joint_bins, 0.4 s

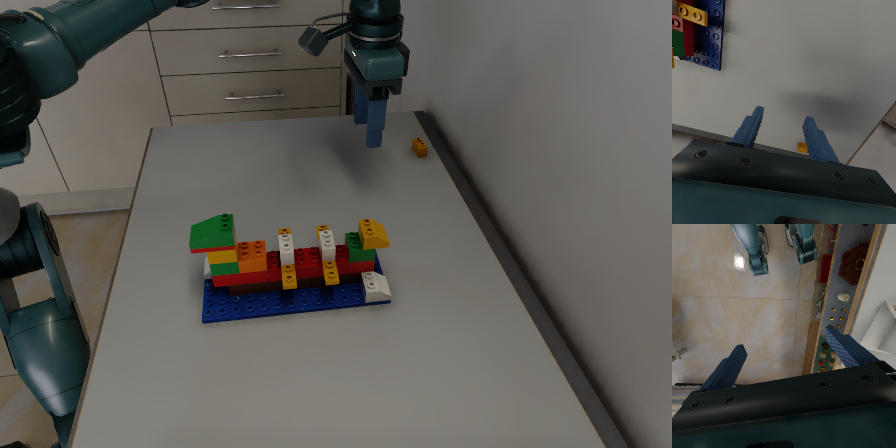R joints 114 17 -68 94 -63 115 -92, 351 -34 286, 0 0 -100, 0 100 0, 110. L joints 73 127 -68 91 101 -98 45, 125 668 121, 0 0 -100, -98 19 0, 56. Torso joints 255. Base. Camera 652 377 463, -68 32 -66, 41 91 2

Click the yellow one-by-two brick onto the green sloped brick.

128 128 128 128 128 128 128 255 124 109 118 58 120 133 77 129 128 128 128 128
